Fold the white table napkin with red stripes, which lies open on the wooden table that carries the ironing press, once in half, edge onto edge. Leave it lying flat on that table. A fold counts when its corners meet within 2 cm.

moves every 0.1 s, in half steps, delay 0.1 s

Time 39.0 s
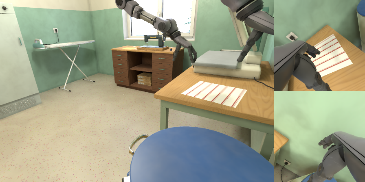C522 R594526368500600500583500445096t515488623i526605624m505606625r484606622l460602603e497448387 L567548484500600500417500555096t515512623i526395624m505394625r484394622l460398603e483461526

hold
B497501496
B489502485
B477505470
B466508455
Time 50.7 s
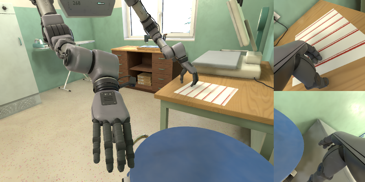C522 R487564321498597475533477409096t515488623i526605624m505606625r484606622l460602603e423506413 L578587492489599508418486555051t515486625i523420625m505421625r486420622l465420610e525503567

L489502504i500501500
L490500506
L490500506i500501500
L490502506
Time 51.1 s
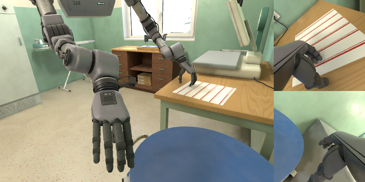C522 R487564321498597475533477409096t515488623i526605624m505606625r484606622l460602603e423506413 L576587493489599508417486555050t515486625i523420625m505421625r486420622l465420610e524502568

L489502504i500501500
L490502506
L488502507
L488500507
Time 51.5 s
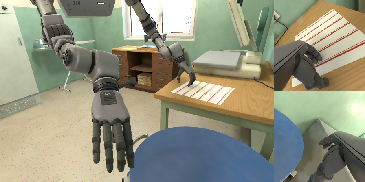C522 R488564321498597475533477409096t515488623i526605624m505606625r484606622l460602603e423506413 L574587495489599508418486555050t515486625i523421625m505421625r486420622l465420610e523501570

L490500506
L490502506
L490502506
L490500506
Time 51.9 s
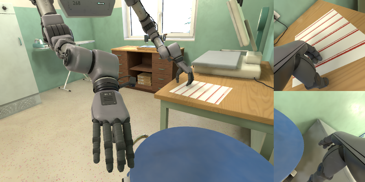C522 R488564321498597475533477409096t515488623i526605624m505606625r484606622l460602603e423506413 L572587496489599508418486555050t515486625i523421625m505421625r486420622l465420610e522500571

L490502506
L490502506
L490500506
L488502507
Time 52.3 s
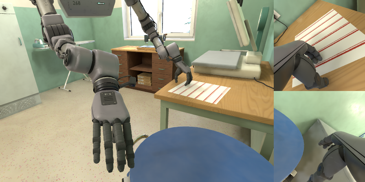C522 R488564321498597475533477409096t515488623i526605624m505606625r484606622l460602603e423506413 L570587497489599508418486555050t515486625i523421625m505421625r486420622l465420610e521500572

L490502506
L490500506
L490502506
L490502506
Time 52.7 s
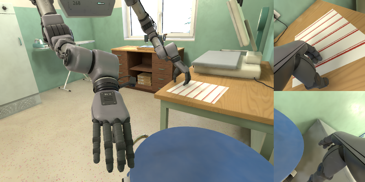C522 R487564321498597475533477409096t515488623i526605624m505606625r484606622l460602603e423506413 L568587498489599508417486555050t515486625i523421625m505421625r486420622l465420610e521499573

L491500505
hold
hold
hold
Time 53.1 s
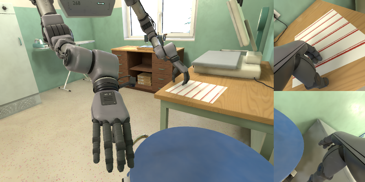C522 R487564321498597475533477409096t515488623i526605624m505606625r484606622l460602603e423506413 L567587499489599508418486555050t515486625i523421625m505421625r486420622l465420610e520498574

L500502500
L497502502i500499500
L493502504500498500500
L489502504
L487502505500498500500
L488502507501498502500
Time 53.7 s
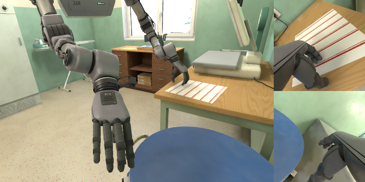C522 R488564321498597475533477409096t515488623i526605624m505606625r484606622l460602603e423506413 L565587499489599507417487554050t515486625i523420625m505421625r486420622l465420610e518499575

L488502507501498502500i500501500
L488502507
L487500505500498500500
L487500505
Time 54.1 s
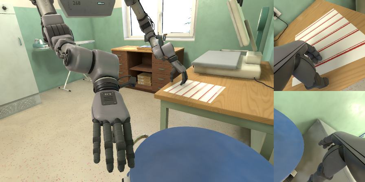C522 R488564321498597475533477409096t515488623i526605624m505606625r484606622l460602603e423506413 L563587500488599507416486553051t515486625i523420625m505421625r486420622l465420610e517498576

L489502504500498500500i500501500
L490502506
L488502507501496502500
L488502507
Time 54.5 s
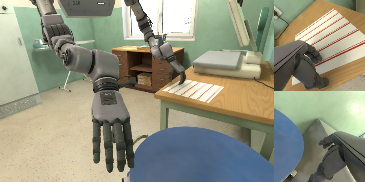C522 R488564321498597475533477409096t515488623i526605624m505606625r484606622l460602603e423506413 L561587501489599507416487552050t515486625i523421625m505421625r486420622l465420610e515498577

L487502505
L487502505500498500500
L487502505
L490500506500498500500
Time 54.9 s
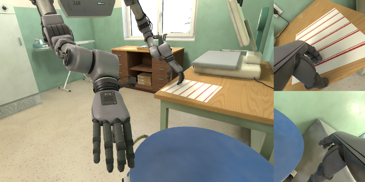C522 R488564321498597475533477409096t515488623i526605624m505606625r484606622l460602603e423506413 L558587502488599507414486550050t515486625i523421625m505421625r486420622l465420610e513498578

L490500506
L487500505500498500500
L489502504
L489502504500498500500
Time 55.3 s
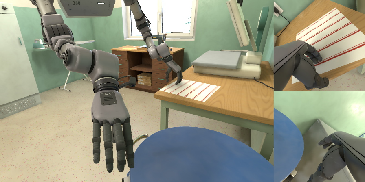C522 R488564321498597475533477409096t515488623i526605624m505606625r484606622l460602603e423506413 L556587504488599507414486549050t515486625i523421625m505421625r486420622l465420610e511498579

L490502506
L487502505501498502500
L487502505501498502500
L488502507
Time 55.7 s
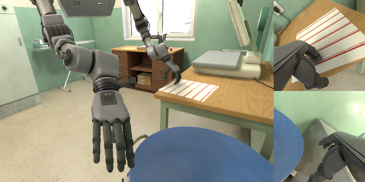C522 R488564321498597475533477409096t515488623i526605624m505606625r484606622l460602603e423506413 L554587504488599507413487548050t515486625i523421625m505421625r486420622l465420610e509498579

L488502507500498500500
L488500507500496500500
L487500505
L489502504
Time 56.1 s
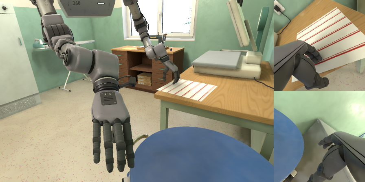C522 R488564321498597475533477409096t515488623i526605624m505606625r484606622l460602603e423506413 L552587506488599506412487546050t515486625i523421625m505421625r486420622l465420610e507498580

L491500505501498502500
L490500506
L490502506500498500500
L489502504
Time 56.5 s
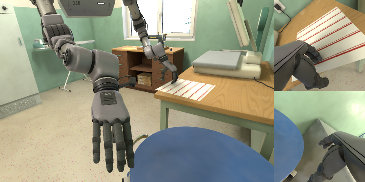C522 R488564321498597475533477409096t515488623i526605624m505606625r484606622l460602603e423506413 L550587507487599506412486545050t515486625i523421625m505421625r486420622l465420610e504497581

L490502503500498500500
hold
hold
hold
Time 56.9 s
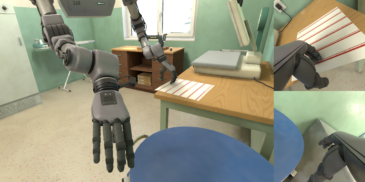C522 R488564321498597475533477409096t515488623i526605624m505606625r484606622l460602603e423506413 L548587507488599506411487544050t515486625i523421625m505421625r486420622l465420610e503498581

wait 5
L497502502
L495502503
L493502504
L493502504
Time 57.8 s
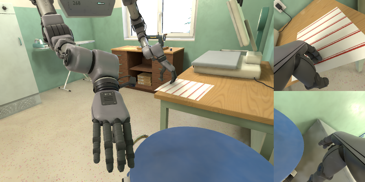C522 R488564321498597475533477409096t515488623i526605624m505606625r484606622l460602603e423506413 L548587508488599506411487544050t515486625i523421625m505421625r486420622l465420610e502497582

L493500504
L495500503
hold
hold
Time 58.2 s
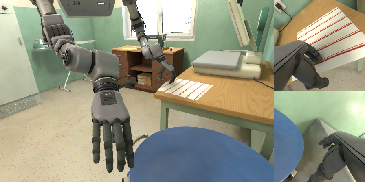C522 R487564321498597475533477409096t515488623i526605624m505606625r484606622l460602603e423506413 L547587508488599506411486544050t515486625i523421625m505421625r486420622l465420610e502497582

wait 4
Li500499500
L500498500499500498500
L495488499498504489500
L490478499496508481500
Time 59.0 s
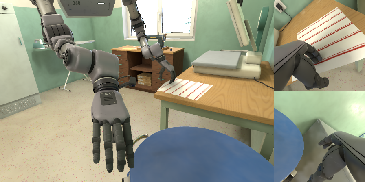C522 R488564321498597475533477409096t515488623i526605624m505606625r484606622l460602603e423506413 L547586508491599506412489545050t515486625i523420625m505421625r486420622l465420610e500497583

L488482500492508475500
L492490498489508469500i500501500
L492502498485508467500
L489510497484508468500
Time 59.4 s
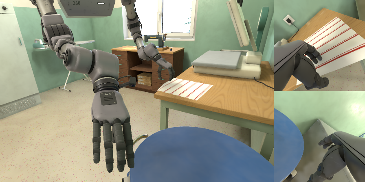C522 R487564321498597475533477409096t515488623i526605624m505606625r484606622l460602603e423506413 L546584507512599499414511550050t515486625i523421625m505420625r486420622l465420610e492496584

L487516498482508469500
L487518498482510469500
L487522501480512470500
L488522503479512473500
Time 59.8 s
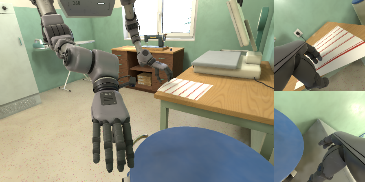C522 R487564321498597475533477409096t515488623i526605624m505606625r484606622l460602603e423506413 L544586507531594487422532553050t515486625i523421625m505420625r486420622l465420610e490497584

L491522501479512473500
L496522498478512474500
L506522490479512475500
L515520486480512477500
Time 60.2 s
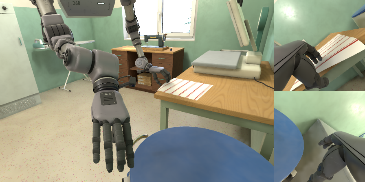C522 R487564321498597475533477409096t515488623i526605624m505606625r484606622l460602603e423506413 L543591506548582469436557552050t515486625i523421625m505420625r486420622l465420610e491502579

L522512482487508486500
L525504483494502494500
L517500490
hold
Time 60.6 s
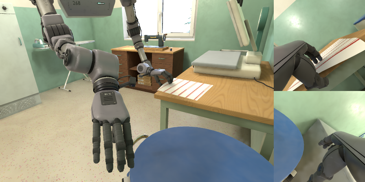C522 R488564321498597475533477409096t515488623i526605624m505606625r484606622l460602603e423506413 L548592502553576462442565550050t515486625i523421625m505420625r486420622l465420610e494506576

L500500500
hold
hold
L503498498
L507496496
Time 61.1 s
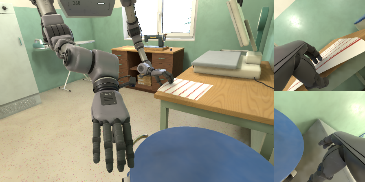C522 R487564321498597475533477409096t515488623i526605624m505606625r484606622l460602603e423506413 L548592502552577463442564550050t515486625i523421625m505420625r486420622l465420610e494506576

L510494494
L510494494
L509496495
L509500495
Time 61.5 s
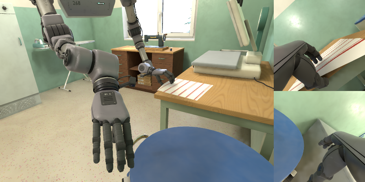C522 R487564321498597475533477409096t515488623i526605624m505606625r484606622l460602603e423506413 L549591501552577463442564550050t515486625i523421625m505420625r486420622l465420610e495506576

L509500495
L509500492
L500500500
hold
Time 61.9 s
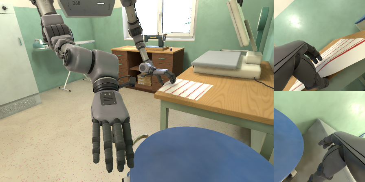C522 R487564321498597475533477409096t515488623i526605624m505606625r484606622l460602603e423506413 L551591500552577463442564550052t515488625i523421625m505420625r486420622l465420610e496506575

Lt500497500
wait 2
Lt499497499
hold
L498494501
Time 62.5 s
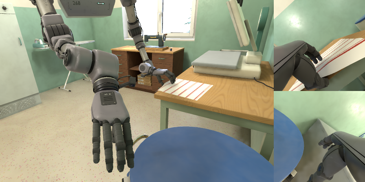C522 R487564321498597475533477409096t515488623i526605624m505606625r484606622l460602603e423506413 L550591501552577463442564550050t515486624i523421625m505420625r486420622l465420610e496506575

L497486502t500498500
L497478502
L497474502
L498474501t500501500
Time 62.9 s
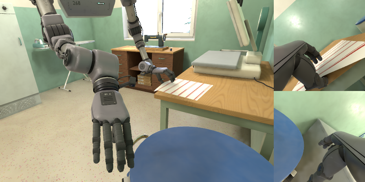C522 R487564321498597475533477409096t515488623i526605624m505606625r484606622l460602603e423506413 L550588501552577463442564550048t515484624i523421625m505420625r486420622l465420610e496505577

L500474500
L502482499
hold
hold
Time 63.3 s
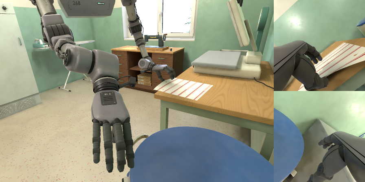C522 R488564321498597475533477409096t515488623i526605624m505606625r484606622l460602603e423506413 L550584501552577463442564550049t514485624i523421625m505420625r486420622l465420610e497501580

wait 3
L498502501t501498500i500502500m500502500r500503500l500501500
L497504502t501495500i500505500m500505500r500505500l501504500
L495504503r500505500
L495504503i500505500m500505500r500505500l501504500
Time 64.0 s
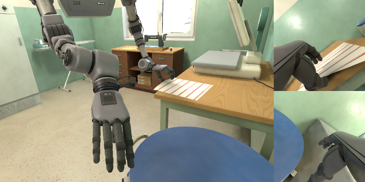C522 R487564321498597475533477409096t515488623i526605624m505606625r484606622l460602603e423506413 L549584501552577463442564550044t515482624i523424625m505424625r487424622l466423610e496502580

L496504505t500497500i500505500m500505500r500505500l501504500
L496504505t500497500i500505500m500505500r500505500l501504500
L498504504i500505500m500505500r500505500l501504500
L497506502t500497500i500505500m500505500r500505500l501504500
